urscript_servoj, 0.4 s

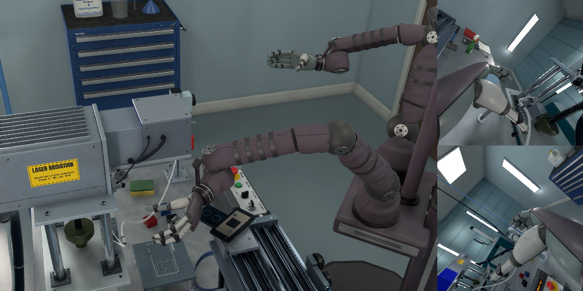R joints 0 -9 -4 123 107 39 -44, 531 -91 1284, 32 95 6, 95 -32 2, 114, tips 15 -24 137, 21 109 141, 4 109 141, -13 110 136, -28 111 118. L joints 41 23 13 78 66 -55 8, 572 776 1151, 71 66 -23, 68 -73 0, 106, tips 15 20 138, 24 -102 141, 6 -102 141, -9 -32 70, -23 -32 63. Torso joints 505. Camera -16 1635 2103, 35 -75 -56, -90 -44 3
servoj([0.0077, -0.1588, -0.0699, 2.1406, 1.8629, 0.6891, -0.7635]) # right
rq_move(0) # right
set_thumb([0.015, -0.024, 0.137]) # right
set_index([0.021, 0.109, 0.141]) # right
set_middle([0.004, 0.109, 0.141]) # right
set_ring([-0.013, 0.110, 0.136]) # right
set_little([-0.028, 0.111, 0.118]) # right
servoj([0.7198, 0.3976, 0.2205, 1.3606, 1.1578, -0.9634, 0.1433]) # left
rq_move(17) # left
set_thumb([0.015, 0.020, 0.138]) # left
set_index([0.024, -0.102, 0.141]) # left
set_middle([0.006, -0.102, 0.141]) # left
set_ring([-0.009, -0.032, 0.070]) # left
set_little([-0.023, -0.032, 0.063]) # left
set_torso([0.505])

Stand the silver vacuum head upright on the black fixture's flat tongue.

servoj([0.7153, 0.6003, 0.2242, 1.0425, 1.1960, -0.9251, 0.0292]) # left
rq_move(81) # left
set_thumb([0.015, 0.005, 0.142]) # left
set_index([0.023, -0.091, 0.141]) # left
set_middle([0.006, -0.091, 0.140]) # left
set_little([-0.023, -0.032, 0.062]) # left
